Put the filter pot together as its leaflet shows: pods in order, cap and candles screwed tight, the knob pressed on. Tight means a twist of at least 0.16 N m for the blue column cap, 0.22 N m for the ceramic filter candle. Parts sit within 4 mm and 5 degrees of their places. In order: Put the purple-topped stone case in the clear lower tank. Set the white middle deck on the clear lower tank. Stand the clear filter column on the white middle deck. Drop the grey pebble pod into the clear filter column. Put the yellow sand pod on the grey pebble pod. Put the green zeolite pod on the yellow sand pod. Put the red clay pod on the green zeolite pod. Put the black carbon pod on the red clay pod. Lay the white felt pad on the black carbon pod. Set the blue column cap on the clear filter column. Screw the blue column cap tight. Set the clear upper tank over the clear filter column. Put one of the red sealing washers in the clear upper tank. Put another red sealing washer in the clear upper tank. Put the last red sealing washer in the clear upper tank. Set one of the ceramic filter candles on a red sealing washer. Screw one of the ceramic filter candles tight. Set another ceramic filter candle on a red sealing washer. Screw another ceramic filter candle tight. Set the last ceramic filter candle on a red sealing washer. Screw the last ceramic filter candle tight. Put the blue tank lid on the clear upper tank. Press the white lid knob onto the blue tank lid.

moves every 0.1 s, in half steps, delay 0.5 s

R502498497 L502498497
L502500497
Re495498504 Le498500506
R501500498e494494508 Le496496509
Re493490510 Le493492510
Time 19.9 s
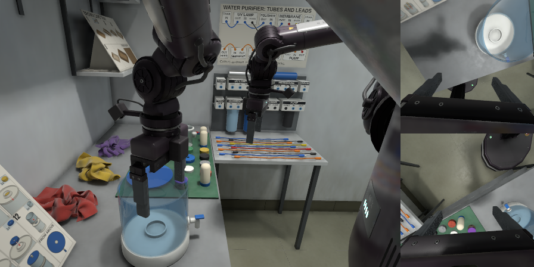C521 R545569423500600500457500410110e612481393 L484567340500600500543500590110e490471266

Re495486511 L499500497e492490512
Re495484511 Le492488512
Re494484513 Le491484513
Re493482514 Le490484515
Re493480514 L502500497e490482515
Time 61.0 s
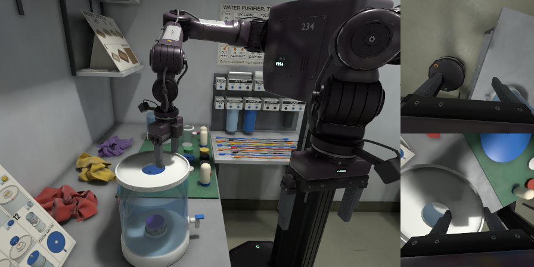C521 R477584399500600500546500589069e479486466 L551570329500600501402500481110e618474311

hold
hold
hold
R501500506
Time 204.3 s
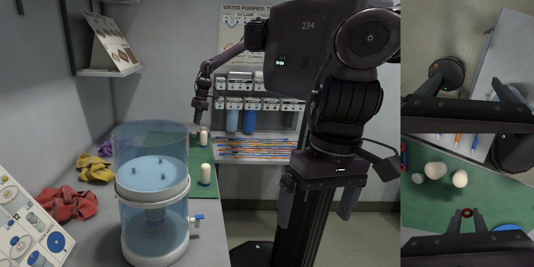C521 R496598537485599492548500413025e567488555 L551570329500600501402500481110e617474311

R491466407500464500500
R493466408500464500500e425512497
R493464408499464502500e421514492
R491462410499464502500e411508485
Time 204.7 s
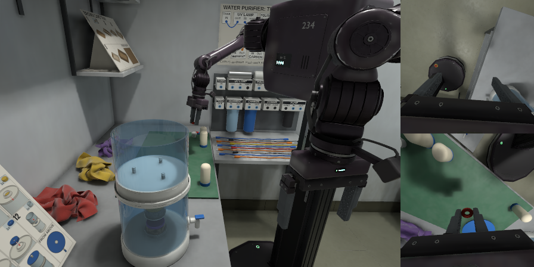C521 R494591515488599488571500429025e558488556 L551570329500600501402500481110e617474311

R495462412498464499500e403508475
R493460411498464499500e402506467
R493460411500464500500
R494458409500464500500
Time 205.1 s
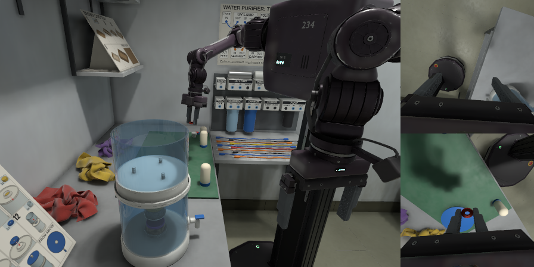C521 R491583494492599485587500451025e542490556 L551570329500600501402500481110e617473311

R493458408500464500500
R493456408500464500500
R494456409500464500500e413480422
R494456406500464500500e418470415
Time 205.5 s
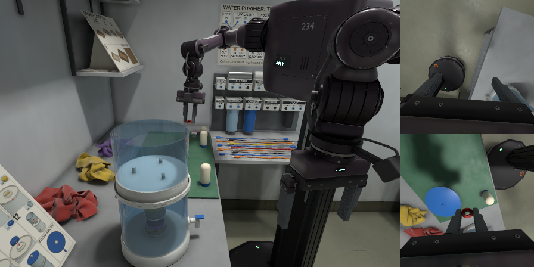C521 R489575474496598483597500478025e521491549 L551570329500600501402500481110e617474311

R494454406499464502500e430458407
R495454405498466499500e442446407
R492456405498466499500e455430402
R492458405499468502500e469422397
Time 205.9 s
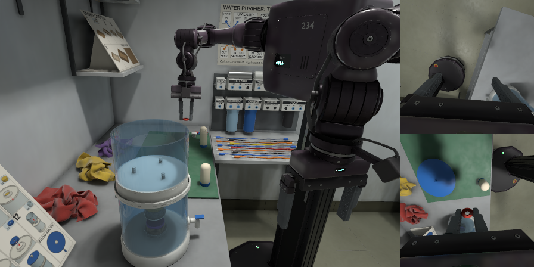C521 R487566454501599483600499505025e499489534 L551570329500600501402500481110e618474311

R492460405499470502500e478438398
R493462403500470500500
R491464402498472499500
R491468402497474501500
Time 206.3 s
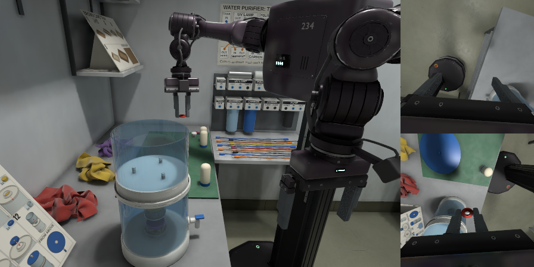C521 R485556432507598484595499532025e486476514 L551570329500600501402500481110e618474311

R493474401497476501500e508468392
R493480401500480500500e522462386
R490484401499482502500e526478387
R491498410
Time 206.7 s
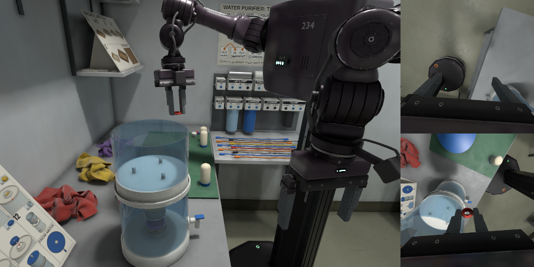C521 R483548411510599486584499554025e482466491 L551570329500600501402500481110e618474311

R493514428
R494524455
R496528481
R498518499
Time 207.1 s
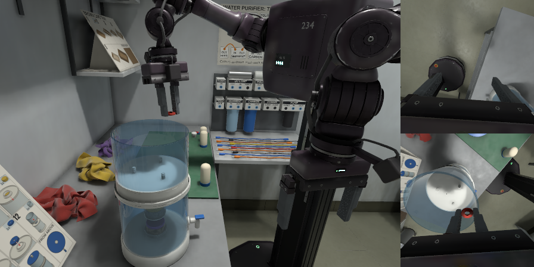C521 R480543388513598488574499567025e486459467 L551570329500600501402500481110e618474311

hold
R502498504
hold
R502502501
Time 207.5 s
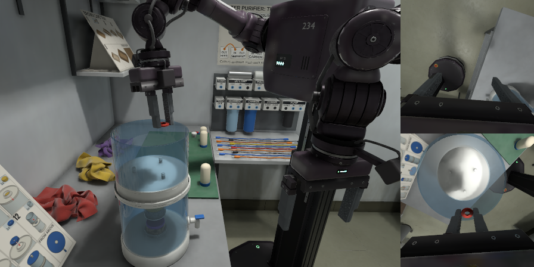C521 R479546373512598488572499569025e488463455 L551570329500600501402500481110e618474311

R501520503
R501540506
R501562506
R499576504
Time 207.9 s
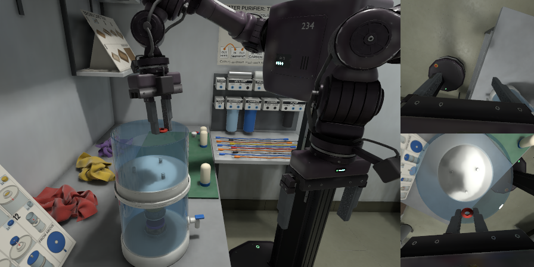C521 R479548373512598487572500569025e488463454 L551570329500600501402500481110e618474311

R499578504
R501572506e498536482
R502554504
R501536503
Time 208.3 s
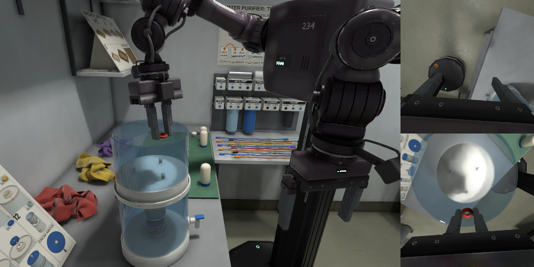C521 R479554373512598488572500569025e487468454 L551570329500600501402500481110e618474311

R502518504
hold
hold
hold
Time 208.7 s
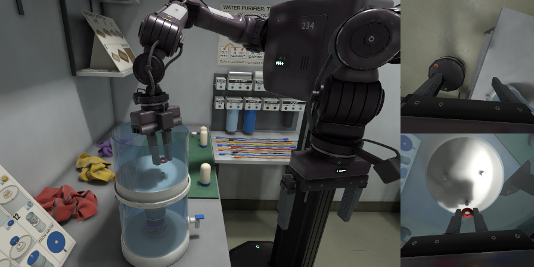C521 R479571373513598488572499569025e485476451 L551570329500600501402500481110e618474311

hold
R499498504
R497498508
hold
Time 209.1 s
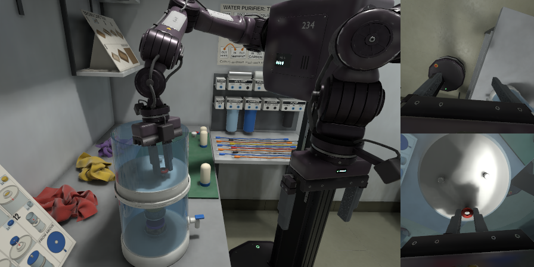C521 R479574373512598487572500569025e485477451 L551570329500600501402500481110e618474311

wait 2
R503500502
R504504501
R502508501
R501508503
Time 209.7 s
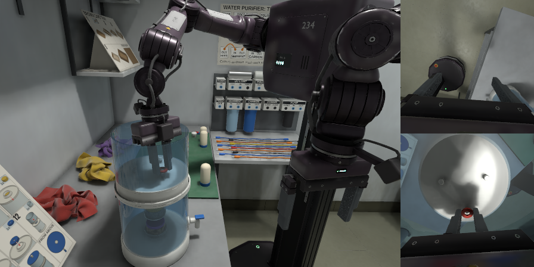C521 R478574374512598487572500569025e485477452 L551570329500600501402500481110e618474311

hold
hold
hold
hold
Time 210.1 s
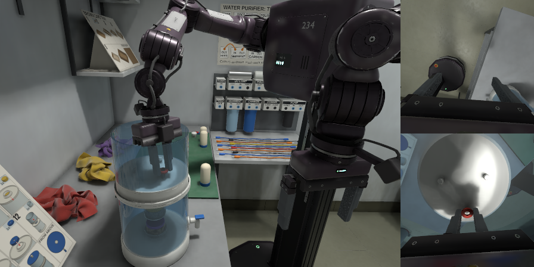C521 R478575373512598488572500569025e485478451 L551570329500600501402500481110e618474311

R501502506
hold
hold
R501512506
R501522506500498500515
R501516506500498500509
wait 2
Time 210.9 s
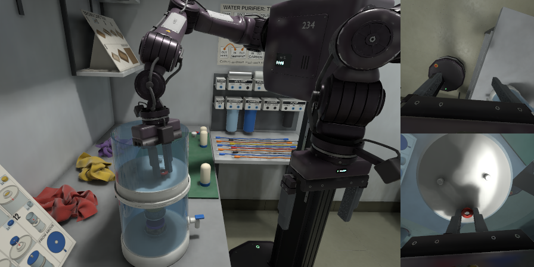C521 R478576373512598487572500569025e485478451 L551570329500600501402500481110e618474311

R499502502
hold
hold
hold
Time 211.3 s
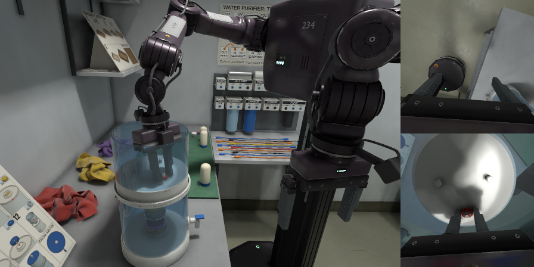C521 R479579374513598487571500570040e485480451 L551570329500600501402500481110e618474311

hold
R501476503
R501448503
R502418501
R503402502
R502396504e515444503
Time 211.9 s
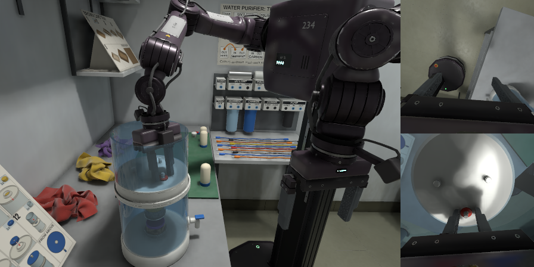C521 R478579374512598487572500570034e485480451 L551570329500600501402500481110e618474311

R503400507
R503416514
R503438528
R505460557
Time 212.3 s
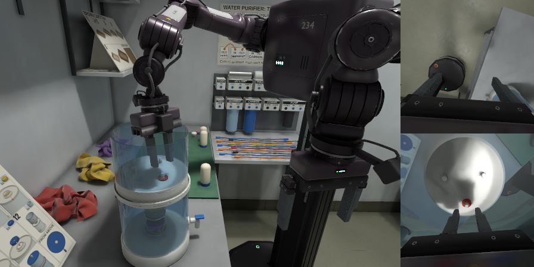C521 R478563373512598487572500570034e485472454 L551570329500600501402500481110e618474311

R509478583
R511496602500494500500
R512512610500490500504e489498591
R512522610501488498500
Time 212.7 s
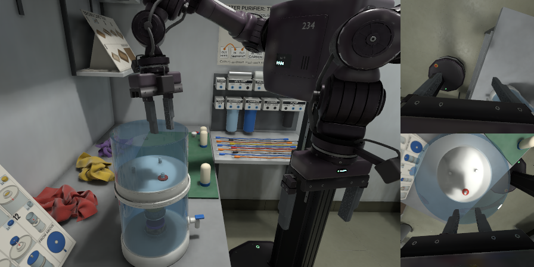C521 R479545376512598487572500570034e487461458 L551570329500600501402500481110e618474311

R512528607501488498500
R512534607500488500500
R511536604500486500500
R513540606503486499500
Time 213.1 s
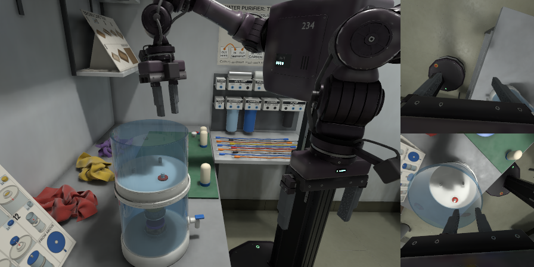C521 R481543397512598488569500572034e484460479 L551570329500600501402500481110e618474311

R513540606502486501500e519524578
R512542603500484500500e525526580
R513544601500484500500
R513544601500484500500
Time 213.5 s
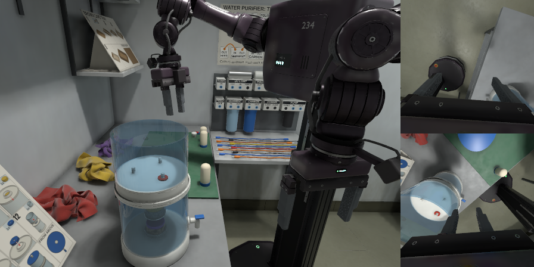C521 R483551420514598489561500579038e485464500 L551570329500600501402500481110e618474311

R513544601500484500500
R513544601501484498500
R516544601503484499500
R516544601502484501500
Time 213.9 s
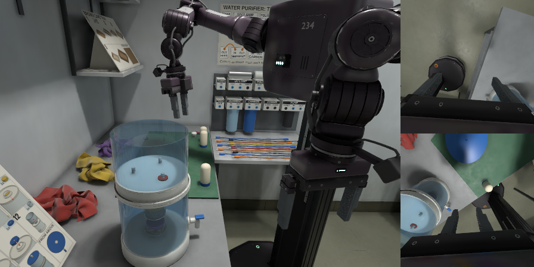C521 R486560442515598491552500585038e490471519 L551570329500600501402500481110e618474311

R516542601500484500500
R515542602500482500500e576546552 Le494498501
R515542602502482501500e574522543
R516542612503482502500e578500541
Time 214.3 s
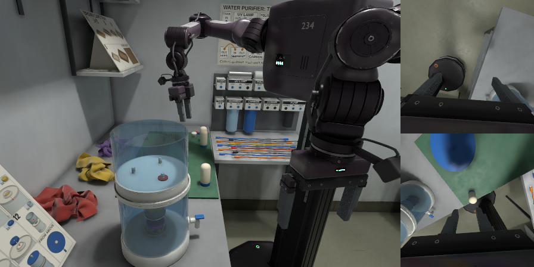C521 R489570465517598493541500591038e502484536 L551570329500600501402500481110e618474311

R516538608502482501500e571488531
R517536603500482500500e559476523
R515536602499484502500e550464515 Le496500499
R517534603501484503500
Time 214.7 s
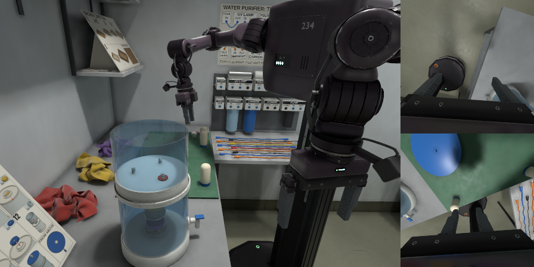C521 R492580486518598494529500596038e520494549 L551570329500600501402500481110e618474311

R517532603502482501500
R520530603500482500500
R520530603500484500500
R521530604502484501500e527488504
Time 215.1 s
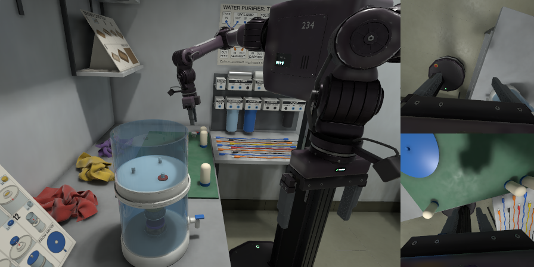C521 R495588510518598497516500599038e534489554 L551570329500600501402500481110e617474311

R521528604502484501500e521496502
R521526604500484500500
R521526604500486500500
R521526604501486503500
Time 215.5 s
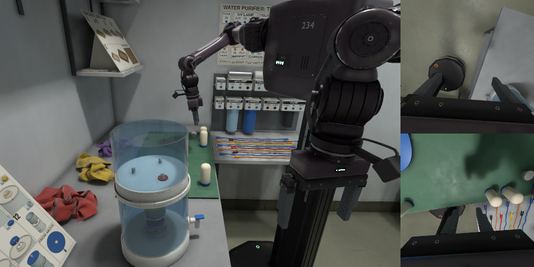C521 R499596533518598499503500600038e543485556 L551570329500600501402500481110e617474311

R521528604501486503500
R522528602500488500500e479508498
R521530601500490500500e477516499
R522536599502492501500e466524496
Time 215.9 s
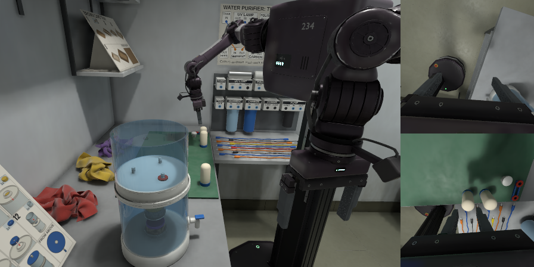C521 R504602557518598501492500600038e545483556 L551570329500600501402500481110e618474311

R522540592502492501500e456528494
R515532566e461528493
R505520542503498502500e457510488
R505516528e438494477
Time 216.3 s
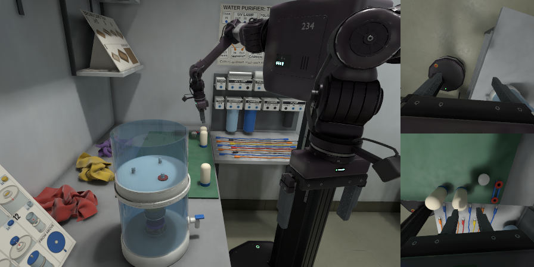C521 R508609580518598502482501598038e541485555 L551570329500600501402500481110e617474311

R509518523e429506473
R508522520
R506526519
R507532514
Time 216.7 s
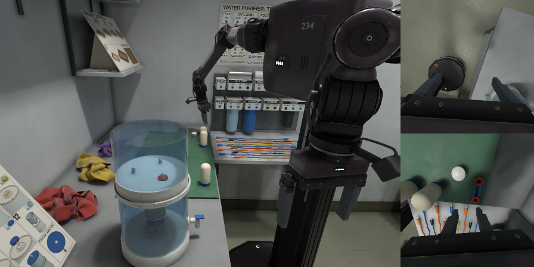C521 R511616596517598504478500598038e531490553 L551570330500600501402500481110e617474311

R507532504497500501500
R506516499
R503502499
hold
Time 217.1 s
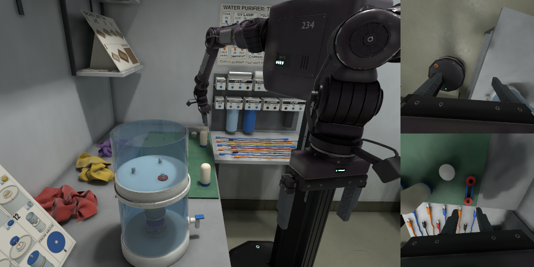C521 R512621601517598505478499598038e517494547 L551570329500600501402500481110e617474311

hold
hold
hold
R502498497
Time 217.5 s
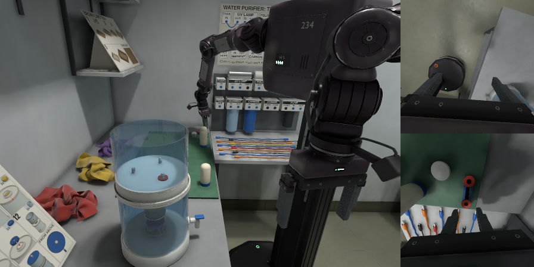C521 R513626601518598503478501598038e513501544 L551570329500600501402500481110e617474311

hold
R504498498
hold
hold
R503518499
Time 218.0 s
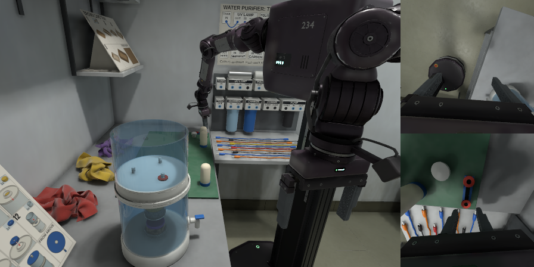C521 R513626601517598503478500598038e513501544 L551570329500600501402500481110e617474311

R506540499
R507546497e511556491
R504538498e517540497
R503520499
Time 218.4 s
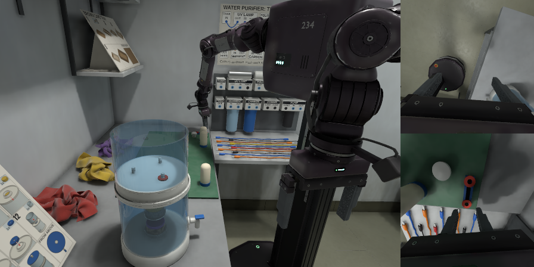C521 R513626601517598503478500598038e513501544 L551570329500600501402500481110e617474311

hold
hold
R501498498502500501494
hold
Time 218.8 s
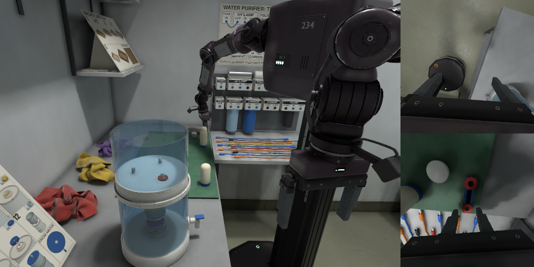C521 R513634600518598503478501598038e515512543 L551570329500600501402500481110e617474311

hold
R504498501500500500494
hold
R503498499500500500494
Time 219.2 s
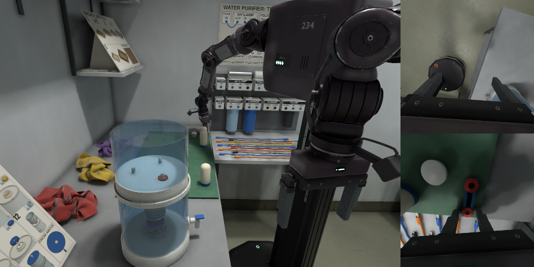C521 R514635600517598504478500598038e515513543 L551570329500600501402500481110e617474311

hold
hold
R501496498
R501476498500500500494
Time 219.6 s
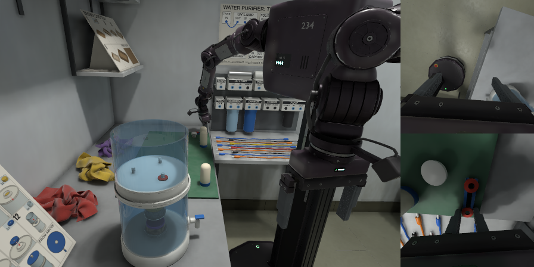C521 R514635600517598504478500598027e515512543 L551570329500600501402500481110e617474311

R501456498
R501450498
R504458498
R503476499
R504492501
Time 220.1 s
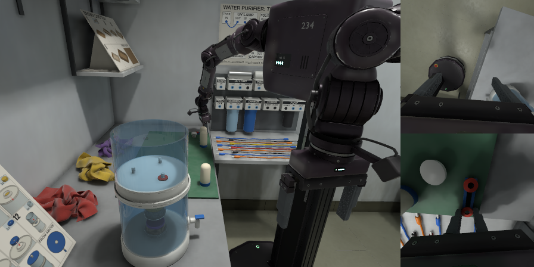C521 R514635601518598504478500598025e514510543 L551570330500600501402500481110e617474311

hold
hold
R498476496
R493452488
